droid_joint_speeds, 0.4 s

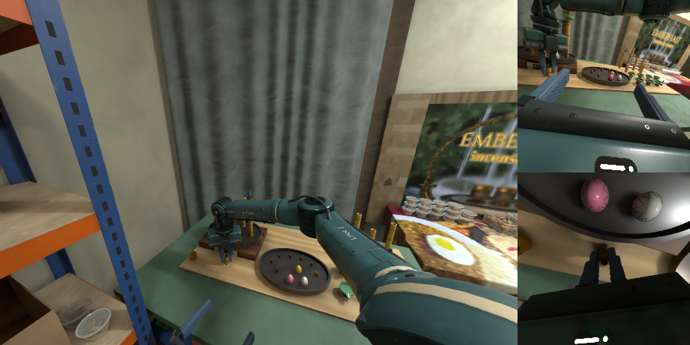R joints 82 36 -94 64 -92 80 -126, 579 -277 32, 0 0 -100, -44 -90 0, 17. L joints 28 22 -73 112 154 7 59, 344 -156 111, 33 -94 7, -94 -34 0, 110. Torso joints 356. Base. Head -38 18. Camera 103 -57 528, 75 -58 -31, -61 -79 0

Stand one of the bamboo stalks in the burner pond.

[0.04, 0.02, 0.01, 0.04, 0.01, 0.05, 0.01, 0.87, 0.00, 0.00, 0.00, 0.00, 0.00, 0.00, 0.00, 0.00, 0.000, 0.000, 0.000, 0.000, 0.00, 0.00]
